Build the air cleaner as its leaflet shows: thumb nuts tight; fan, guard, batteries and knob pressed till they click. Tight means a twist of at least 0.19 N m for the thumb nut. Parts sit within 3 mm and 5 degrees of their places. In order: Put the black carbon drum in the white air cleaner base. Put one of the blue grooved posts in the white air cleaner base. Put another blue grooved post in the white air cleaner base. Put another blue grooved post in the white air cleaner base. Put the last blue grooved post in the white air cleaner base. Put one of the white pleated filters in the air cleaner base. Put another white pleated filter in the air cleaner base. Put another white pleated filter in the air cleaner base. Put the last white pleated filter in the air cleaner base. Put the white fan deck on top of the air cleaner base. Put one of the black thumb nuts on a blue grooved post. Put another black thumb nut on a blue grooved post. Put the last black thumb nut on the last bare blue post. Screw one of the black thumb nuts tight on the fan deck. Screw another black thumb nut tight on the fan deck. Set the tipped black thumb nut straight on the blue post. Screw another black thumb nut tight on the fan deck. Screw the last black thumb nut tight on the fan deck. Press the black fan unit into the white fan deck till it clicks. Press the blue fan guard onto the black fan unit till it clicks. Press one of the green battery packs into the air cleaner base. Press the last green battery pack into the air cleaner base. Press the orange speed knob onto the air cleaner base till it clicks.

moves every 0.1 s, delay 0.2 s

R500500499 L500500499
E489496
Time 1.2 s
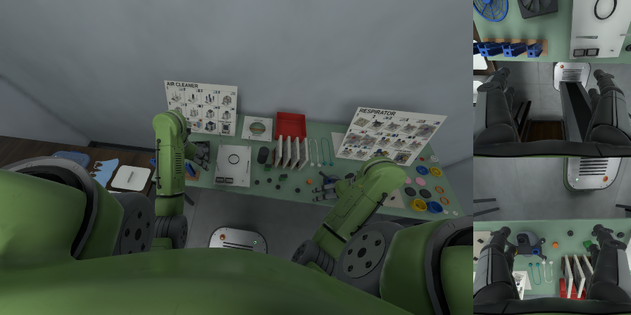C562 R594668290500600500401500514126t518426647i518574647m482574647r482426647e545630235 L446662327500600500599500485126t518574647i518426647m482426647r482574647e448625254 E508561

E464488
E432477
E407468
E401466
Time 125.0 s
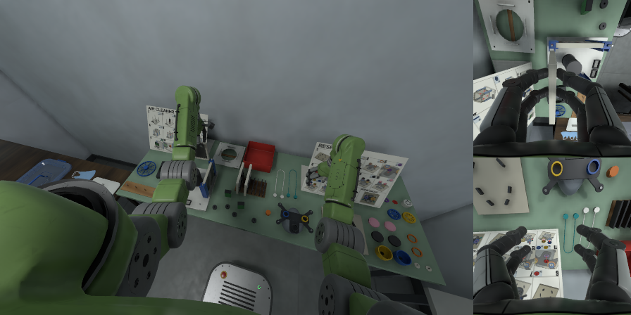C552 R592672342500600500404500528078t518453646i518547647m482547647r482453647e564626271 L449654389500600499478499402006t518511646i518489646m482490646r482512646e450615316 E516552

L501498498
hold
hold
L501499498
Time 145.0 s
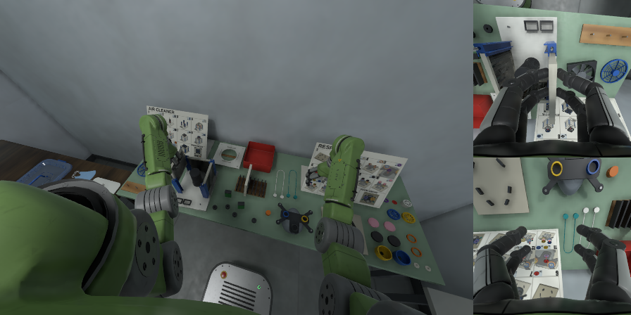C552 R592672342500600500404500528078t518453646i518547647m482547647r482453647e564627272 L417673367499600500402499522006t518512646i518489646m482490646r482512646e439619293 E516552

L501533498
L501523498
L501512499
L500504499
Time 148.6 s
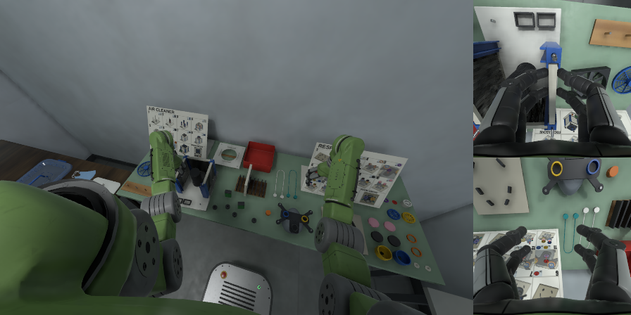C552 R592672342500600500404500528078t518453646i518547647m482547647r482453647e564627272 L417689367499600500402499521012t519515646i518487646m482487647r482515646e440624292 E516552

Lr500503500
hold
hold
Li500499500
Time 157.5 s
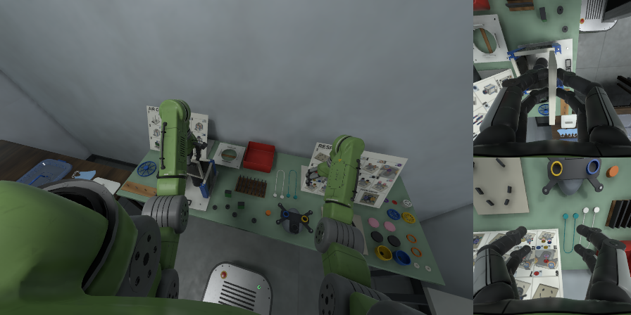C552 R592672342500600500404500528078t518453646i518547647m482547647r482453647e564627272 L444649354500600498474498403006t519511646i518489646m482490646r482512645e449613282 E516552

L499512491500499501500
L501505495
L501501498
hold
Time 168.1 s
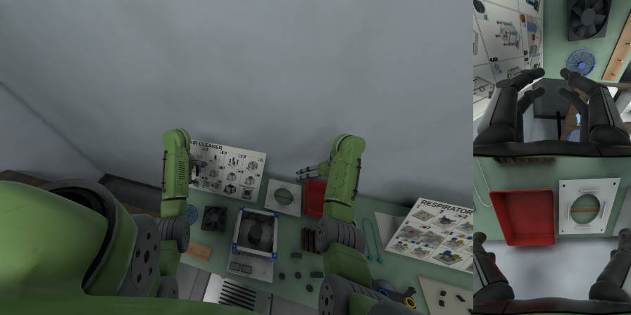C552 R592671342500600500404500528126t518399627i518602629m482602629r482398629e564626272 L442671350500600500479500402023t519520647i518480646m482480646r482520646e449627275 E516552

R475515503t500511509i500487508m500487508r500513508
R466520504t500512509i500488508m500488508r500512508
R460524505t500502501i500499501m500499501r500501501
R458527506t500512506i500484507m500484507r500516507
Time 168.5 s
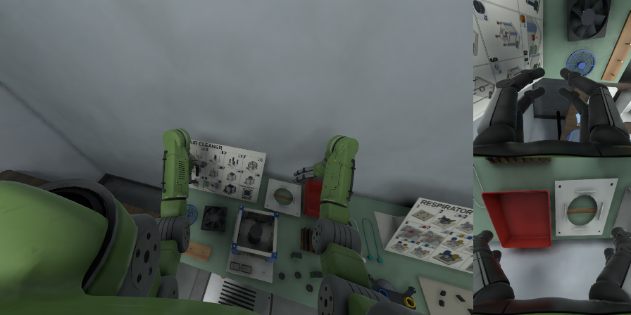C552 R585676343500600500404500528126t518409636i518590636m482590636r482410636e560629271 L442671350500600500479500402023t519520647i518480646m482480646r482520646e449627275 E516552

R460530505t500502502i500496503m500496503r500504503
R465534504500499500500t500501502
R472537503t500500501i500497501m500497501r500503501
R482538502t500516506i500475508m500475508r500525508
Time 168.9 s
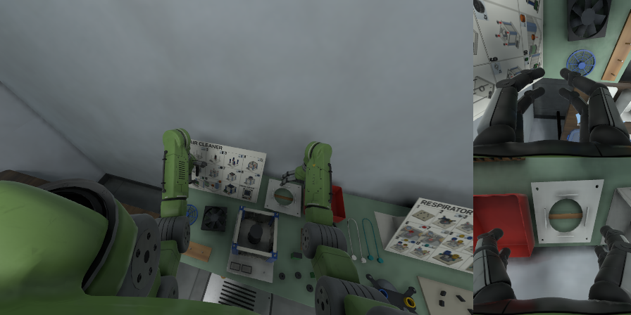C552 R569688346500600499404501528126t518417641i518581642m482581642r482419642e554633271 L442671350500600500479500402023t519520647i518480646m482480646r482520646e449627275 E516552

R490535500t500501501i500501500m500501500r500499500
R496527500t500496498
R499517500i500513495m500513495r500487495
R501509499
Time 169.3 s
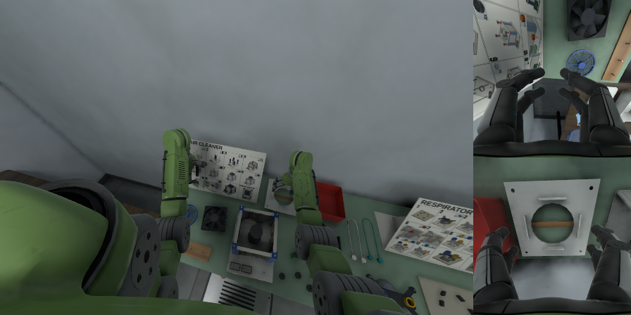C552 R561703347500600499404501527126t518422644i518574645m482574645r482426645e552635271 L442671350500600500479500402023t519520647i518480646m482480646r482520646e449627275 E516552

R501503499
hold
R500500499
hold
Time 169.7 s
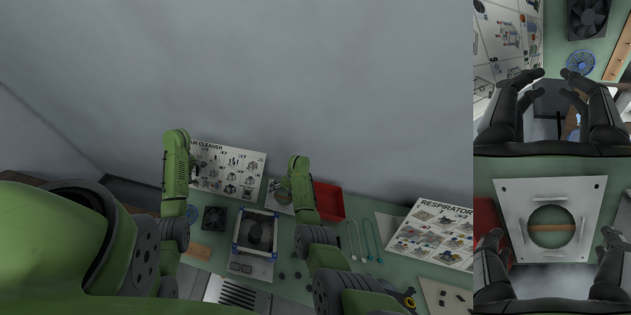C552 R561707347500600499404500527126t518417641i518583642m482583642r482417642e552636271 L442671350500600500479500402023t519520647i518480646m482480646r482520646e449627275 E516552

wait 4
R501499498
hold
hold
R501499499
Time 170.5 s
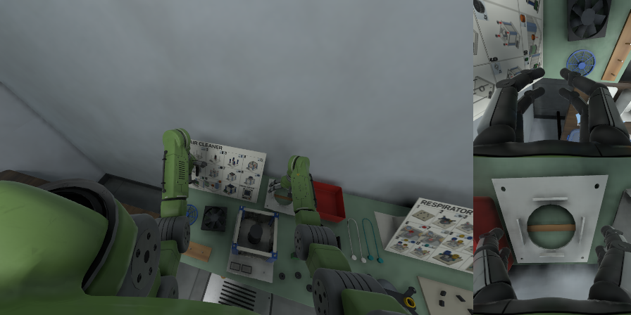C552 R562707347500600499404500527126t518417641i518583642m482583642r482417641e552636271 L442671350500600500479500402023t519520647i518480646m482480646r482520646e449627275 E516552

hold
R500500499
R500507499
R501517499
R501521499
R501518499
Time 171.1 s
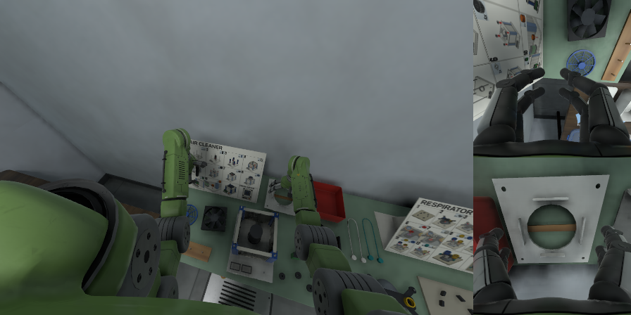C552 R562709347500600499404500527126t518417641i518583642m482583642r482417641e552636272 L442671350500600500479500402023t519520647i518480646m482480646r482520646e449627275 E516552

R501511500501500500500
hold
hold
hold
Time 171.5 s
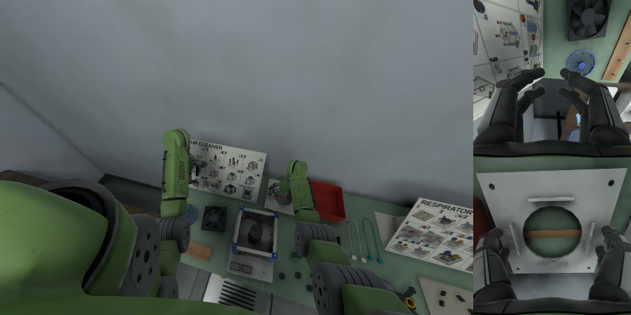C552 R562716347500600499404500527126t518417641i518583642m482583642r482417641e552635273 L442671350500600500479500402023t519520647i518480646m482480646r482520646e449627275 E516552

Rt500502502i500498501m500498501r500502501
Rt500508505i500492505m500492505r500508505
Rt500513505i500488505m500488505r500512505
Rt500511503i500488504m500488504r500512504
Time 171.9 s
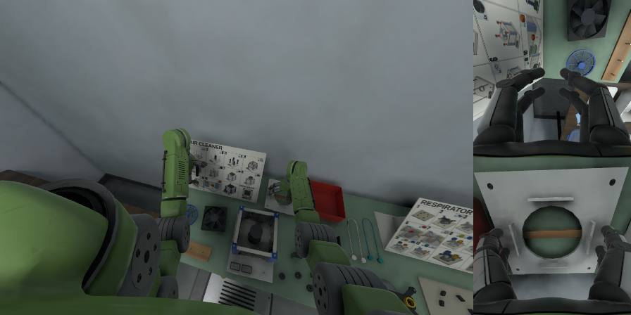C552 R562716347500600500404500527126t518418642i518582642m482582642r482418642e552635273 L442671350500600500479500402023t519520647i518480646m482480646r482520646e449627275 E516552

Rt500507501i500489501m500489501r500511501
Rt500496499i500495501m500498501r500508501
Rt500500501i500486504m500485504r500515504
Rt500514504i500467506m500467506r500533506
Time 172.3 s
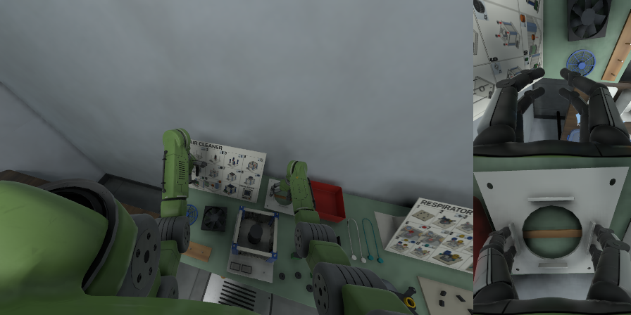C552 R562716347500600500404500527126t518429646i518571646m482571646r482429646e552635273 L442671350500600500479500402023t519520647i518480646m482480646r482520646e449627275 E516552

Rt500527505i500449502m500448502r500552503
Rt500527505i500451502m500451502r500554503
hold
Rr500552503
hold
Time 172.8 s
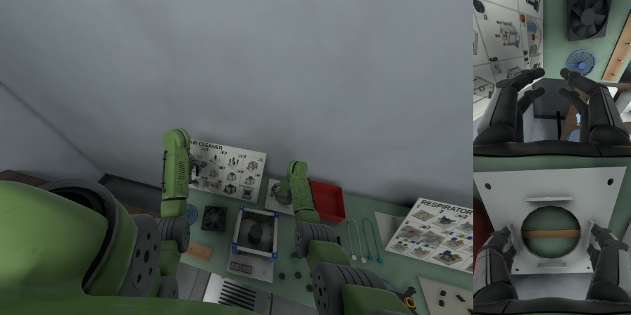C552 R562716347500600500404500527123t518428647i518567647m482568647r482429646e552635273 L442671350500600500479500402023t519520647i518480646m482480646r482520646e449627275 E516552

R500498499
R500496499
R500489499
R500482499
R500477499
R500477499
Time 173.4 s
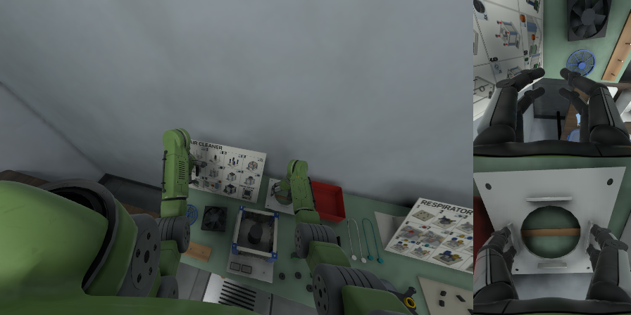C552 R562712347500600500404500527123t518428647i518567647m482567648r482429646e552636271 L442671350500600500479500402023t519520647i518480646m482480646r482520646e449627275 E516552

R500484499
R500492499
hold
hold
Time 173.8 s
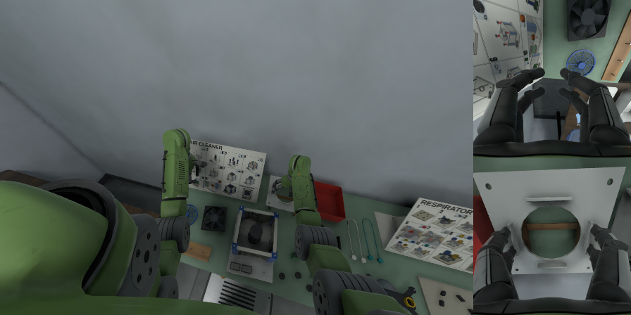C552 R562705347500600500404500527123t518428647i518567647m482567648r482429646e552636271 L442671350500600500479500402023t519520647i518480646m482480646r482520646e449627275 E516552

R500485499
R500469499
R500455499
R499449497
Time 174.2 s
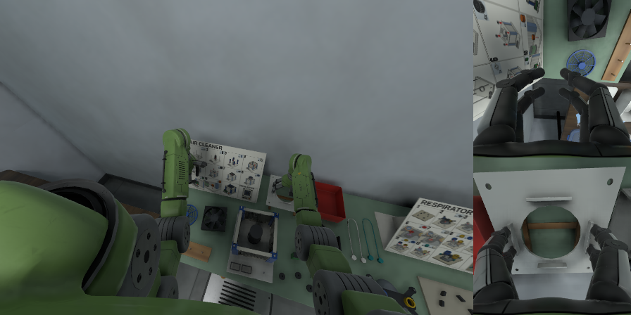C552 R562698347500600500404500527123t518428647i518567647m482567648r482429646e552635270 L442671350500600500479500402023t519520647i518480646m482480646r482520646e449627275 E516552

R497446492
R494448485499499500500
R489455473
R484462465499498500500
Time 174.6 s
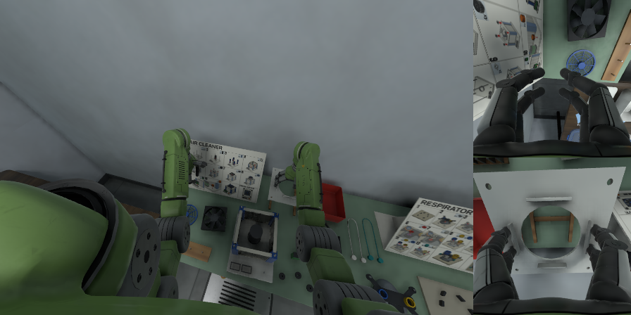C552 R561679344500600501404500526123t518428647i518567647m482567648r482429646e551632269 L442671350500600500479500402023t519520647i518480646m482480646r482520646e449627275 E516552

R475469464499498500500
R466471471499497500500
R458473487
R455477503499498501500
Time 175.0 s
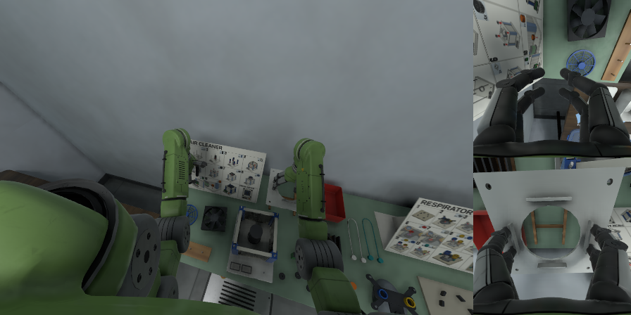C552 R551665332501600501403501524123t518428647i518567647m482567648r482429646e547630259 L442671350500600500479500402023t519520647i518480646m482480646r482520646e449627275 E516552

R460489511499498501500
R469502510
R483505505
R494501500500499500500
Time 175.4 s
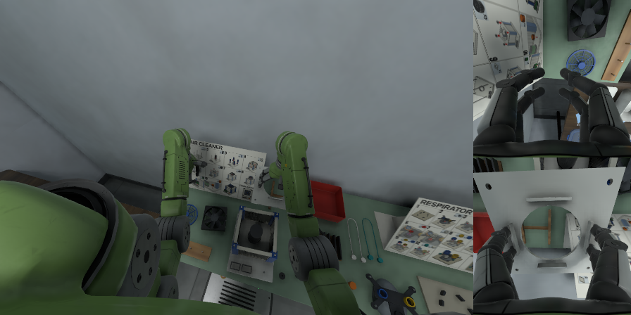C552 R535661334501600500402501521123t518428647i518567648m482567648r482429646e543626262 L443671350500600500479500402023t519520647i518480646m482480646r482520646e449627275 E516552

hold
hold
hold
hold
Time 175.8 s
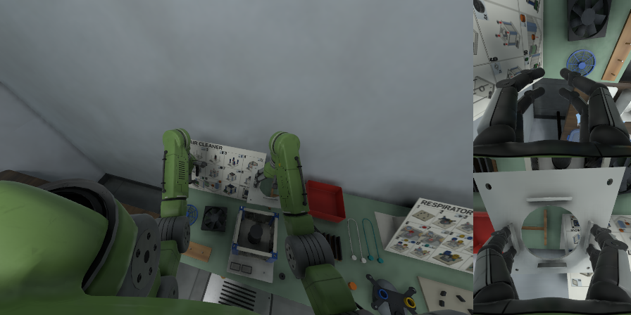C552 R533661335501600500402501520123t518428647i518567647m482567648r482429646e542626263 L442671350500600500479500402023t519520647i518480646m482480646r482520646e449627275 E516552

hold
R501500500
hold
hold
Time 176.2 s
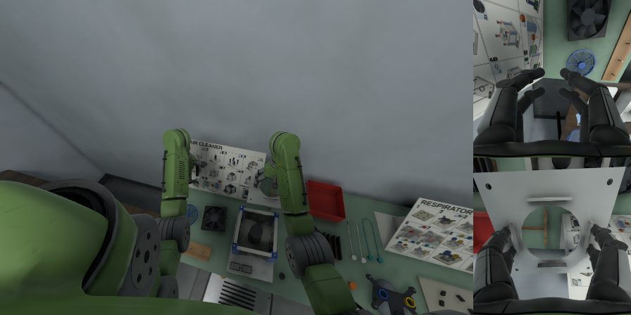C552 R534661335501600500402501520123t518428647i518567647m482567648r482429646e542626263 L442671350500600500479500402023t519520647i518480646m482480646r482520646e449627275 E516552

Rt500527504i500453501r500553502
hold
B497500500
B487500500
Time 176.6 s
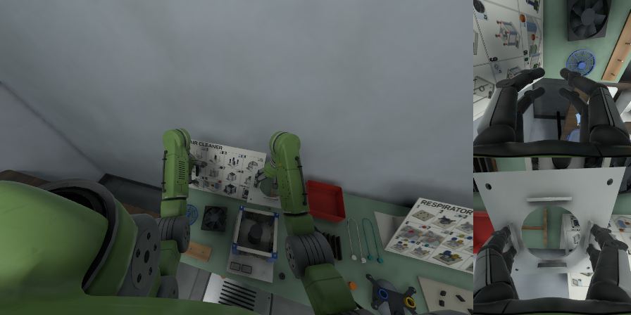C552 R534661335501600500402501520123t518428646i518567647m482567648r482429646e542626263 L442671350500600500479500402023t519520647i518480646m482480646r482520646e449627275 E516552

B472500500
B458500500
B447501500
B439501500
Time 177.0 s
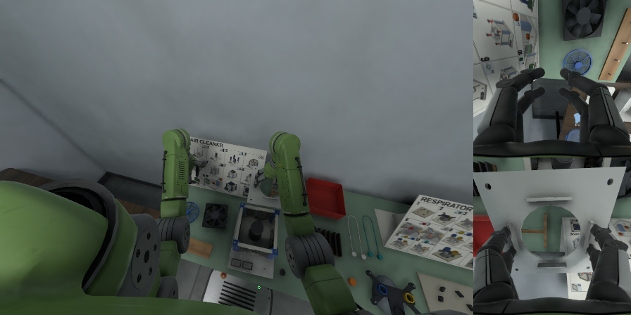C552 R533662333500600499402501520123t518428646i518567647m482567648r482429646e541626261 L442671348500600499479499402023t519520647i518480646m482480646r482520646e449626273 E516552

B436501499
B437500499
B442501500
B451501500
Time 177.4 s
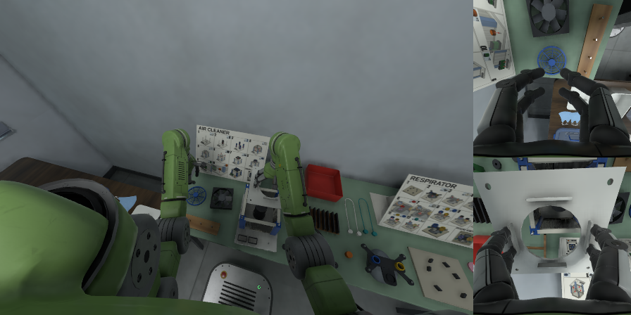C552 R534661335501600500402501520123t518428646i518567647m482567648r482429646e542626265 L443671350500600500479500402023t519520647i518480646m482480646r482520646e450627277 E516552

B462501500
B476500500
hold
hold
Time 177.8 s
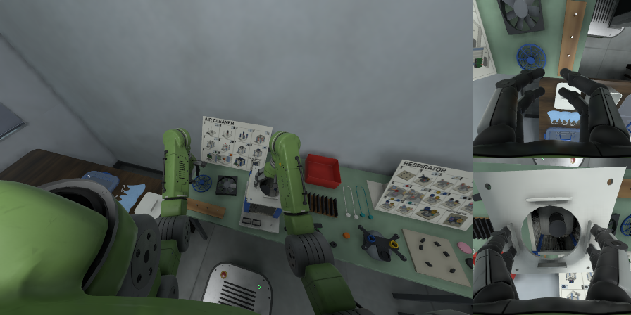C552 R534661336501600500402501520123t518428646i518567647m482567648r482429646e542626266 L443671351500600500479500402023t519520647i518480646m482480646r482520646e450627278 E516552

hold
hold
hold
hold
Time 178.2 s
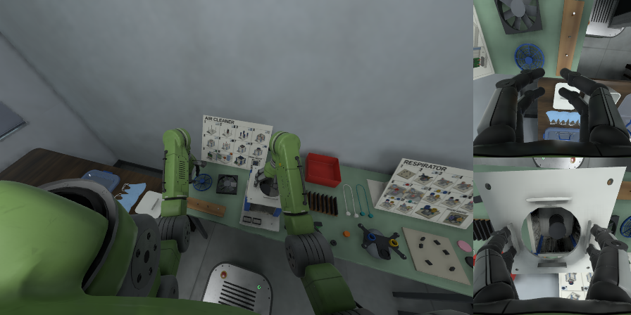C552 R534662334500600499402501520123t518428646i518567647m482567648r482429646e541626262 L442672350500600499479499402023t519520647i518480646m482480646r482520646e449627274 E516552

hold
hold
hold
hold
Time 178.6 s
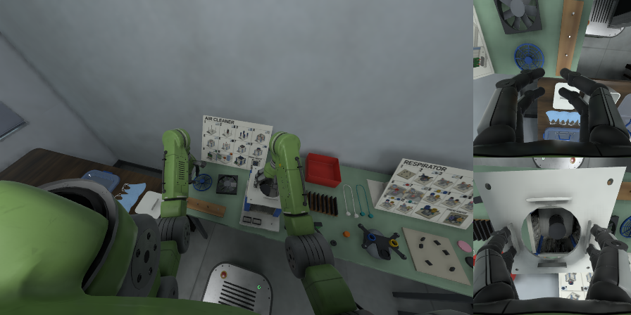C552 R534661335501600500402501520123t518428646i518567647m482567648r482429646e542626264 L442671350500600500479500402023t519520647i518480646m482480646r482520646e449627276 E516552

R501501501
R499508505
R497516511e499506509
R496522516e498505513 Le500499501
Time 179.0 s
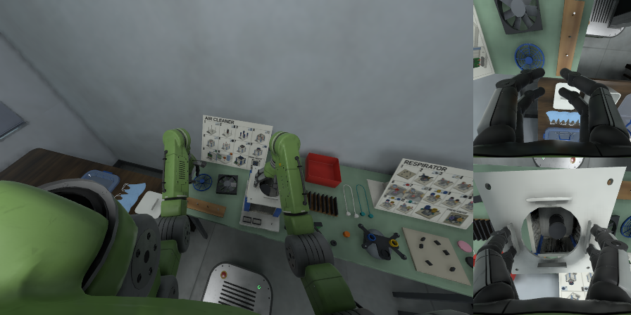C552 R533663336501600499402501520123t518428646i518567647m482567648r482429646e541627264 L442671350500600500479500402023t519520647i518480646m482480646r482520646e449627275 E516552

R496523518500500501500t500528505i500454502m500453502r500554503
R497520515
R498514511
R499508506
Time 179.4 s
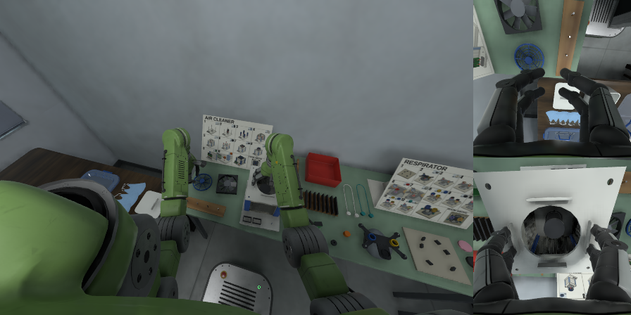C552 R532672343500600498402500520123t518429646i518567647m482567647r482429646e541628270 L442670350500600500479500402023t519520647i518480646m482480646r482520646e449626275 E516552

hold
hold
R500499498
hold
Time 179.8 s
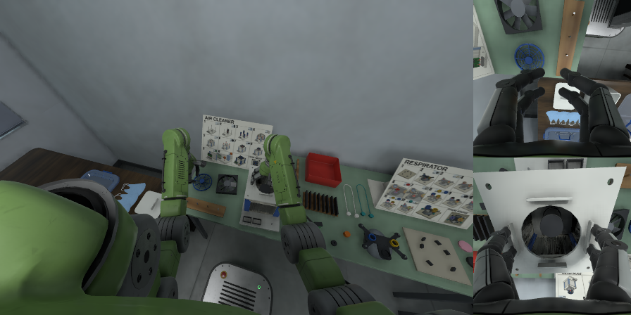C552 R531674345500600499402500520123t518429647i518567647m482568647r482429647e541629270 L442670350500600500479500402023t519520647i518480646m482480646r482520646e449626275 E516552

hold
hold
R501500499
R500500498501501500500
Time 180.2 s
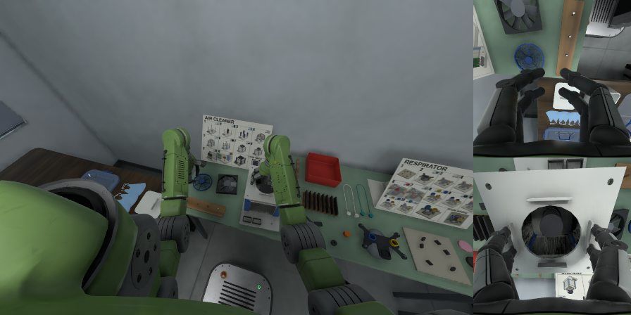C552 R531674345500600499402500520123t518429647i518567647m482568647r482429647e541629270 L442671350500600500479500402023t519520647i518480646m482480646r482520646e449626275 E516552

hold
R500499498
hold
hold
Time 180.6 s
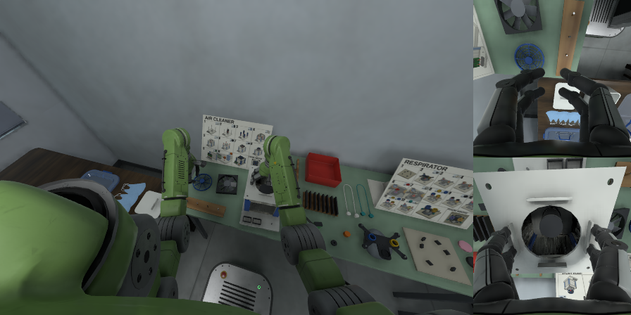C552 R531675345500600500402500521123t518429647i518567647m482568647r482429647e541630270 L442671350500600500479500402023t519520647i518480646m482480646r482520646e449626275 E516552

hold
R501501499
R501503498
R501503498
R500502498
R500502499
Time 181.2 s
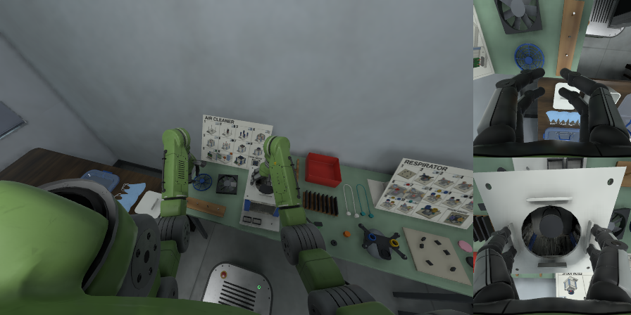C552 R531676345500600500402500521123t518429647i518567647m482568647r482429647e541630270 L442671350500600500479500402023t519520647i518480646m482480646r482520646e449626275 E516552

R500502499
R501502499
R501501499
hold
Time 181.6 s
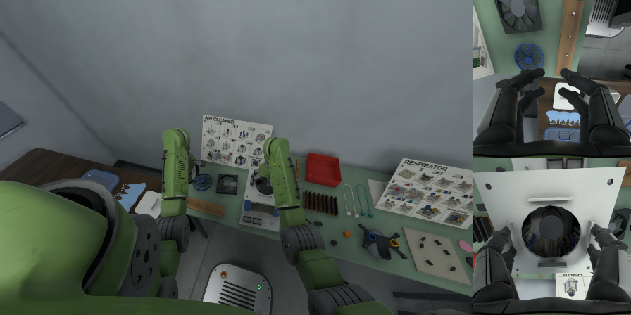C552 R531677345500600500402500521123t518429647i518567647m482568647r482429647e541631270 L442671350500600500479500402023t519520647i518480646m482480646r482520646e449626275 E516552

hold
hold
hold
R500499498
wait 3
R500502498
R500505498
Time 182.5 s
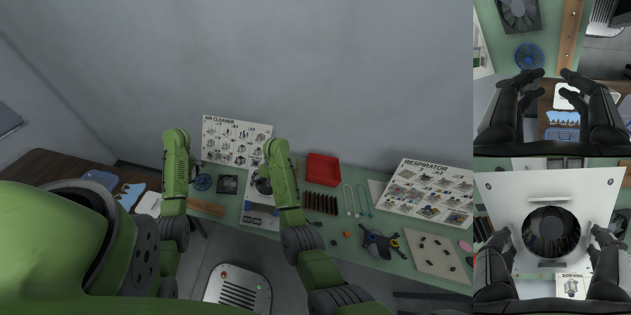C552 R531677345500600500402500521123t518429647i518567647m482568647r482429647e541631269 L442671350500600500479500402023t519520647i518480646m482480646r482520646e449626275 E516552

R501507499
R501507499
hold
hold
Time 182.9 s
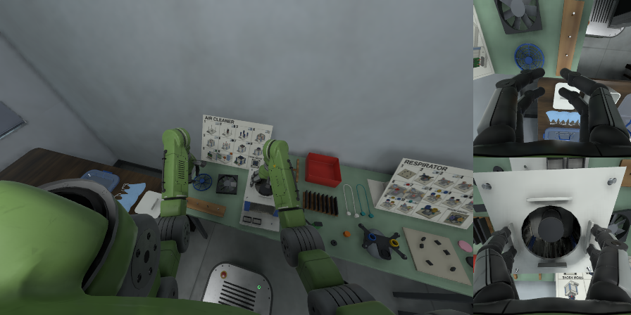C552 R531680345500600500402500521123t518429647i518567647m482568647r482429647e541632269 L442671350500600500479500402023t519520647i518480646m482480646r482520646e449626275 E516552

hold
Rt500514504i500477504m500476504r500527505
R501500499t500500501i500500501m500500501r500500501
Rt500499500i500501500m500501500r500499500
Rt500499500i500501500m500501500r500499500
Rt500499500i500501500m500501500r500499500
Rt500498500i500501501m500502501r500498500
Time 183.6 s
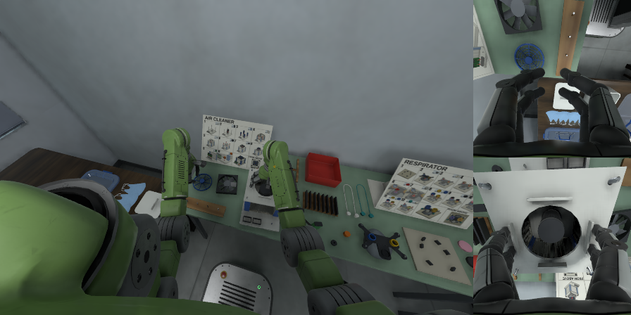C552 R531681345500600500402500521126t518425646i518571647m482571647r482426646e541632269 L442671350500600500479500402023t519520647i518480646m482480646r482520646e449626275 E516552

Rt500493497i500508497m500509497r500493497
R500499498t500491495i500511495m500511494r500491495
Rt500494496m500509494r500493496
Ri500506497
Rr500499499
Ri500501499
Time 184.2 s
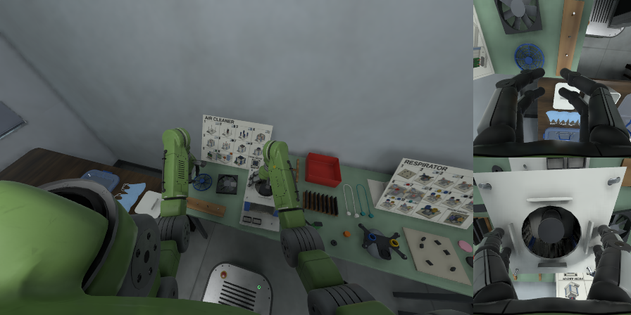C552 R531681344500600500402500521126t518417642i518582643m482582642r482417642e541632269 L442671350500600500479500402023t519520647i518480646m482480646r482520646e449626275 E516552

hold
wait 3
R501485499
R501473499
R500477499
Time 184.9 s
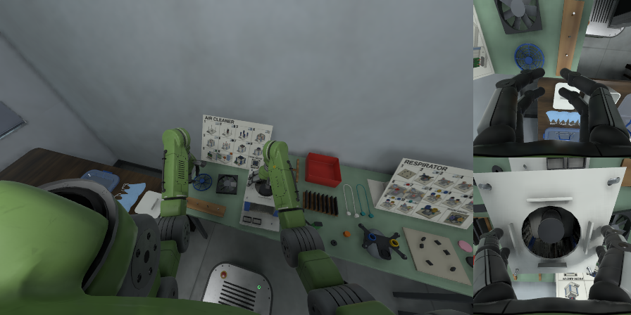C552 R531681344500600500402500521126t518417642i518583642m482583641r482417641e541632269 L442671350500600500479500402023t519520647i518480646m482480646r482520646e449626275 E516552

R500491498
hold
hold
hold
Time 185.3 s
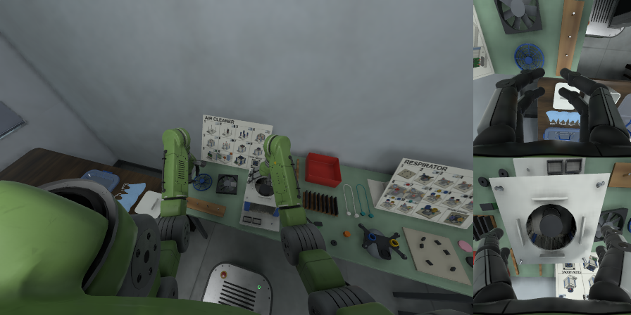C552 R531673344500600500402500521126t518417642i518583642m482583641r482417641e541630270 L442671350500600500479500402023t519520647i518480646m482480646r482520646e449626275 E516552

Rt500501501i500499501m500498502r500501501
Rt500504502i500496502m500496503r500504502
Rt500507504i500493504m500493504r500507504
Rt500507504i500493504m500492504r500508504
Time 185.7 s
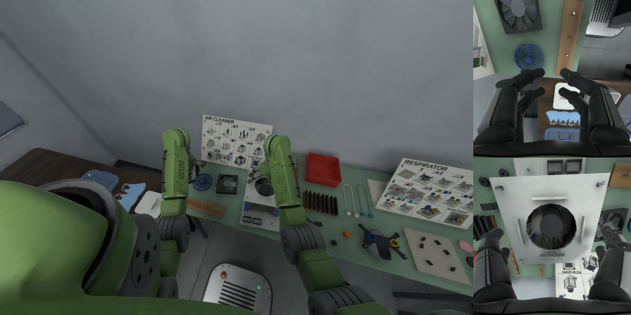C552 R531673344500600500402500521126t518418643i518582642m482582642r482418642e541629270 L442671350500600500479500402023t519520647i518480646m482480646r482520646e449626275 E516552

Rt500505503i500495503
Rr500503502
hold
hold
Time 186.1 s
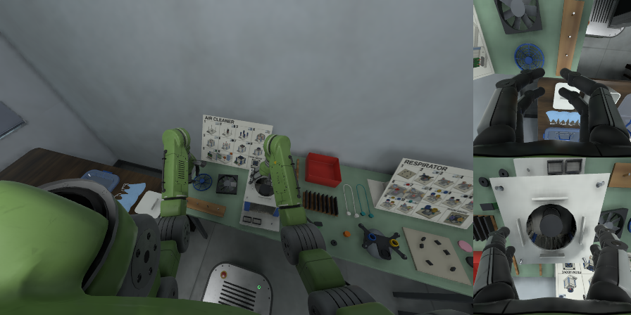C552 R531673344500600500402500521126t518426647i518575646m482574646r482426646e541629270 L442671350500600500479500402023t519520647i518480646m482480646r482520646e449626275 E516552

R502484499500499500500t500503499i500497500m500496500r500504500
R505470499500497500500t500508500i500491500m500491500r500509500
R520467499500489500500t500511500i500488500m500488500r500512500
R536477498500480500500t500510500i500489500m500488500r500511500
R549494497500473500500t500508500i500489500m500488500r500511500e519484496 Le500501501
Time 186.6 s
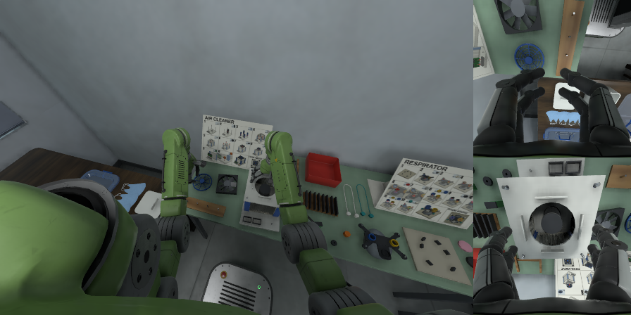C552 R533666345500600500402500518119t518432647i518568647m482567647r482433647e542625271 L442671350500600500479500402023t519520647i518480646m482480646r482520646e449626275 E516552

R553511496500469500500t500506500i500489500m500488500r500511500
R551521491500467500500t500505500i500489500m500488500r500511500
R546525486500465500500t500506500i500489500m500488500r500511500
R536524478500464499500t500507500i500489500m500488500r500511500
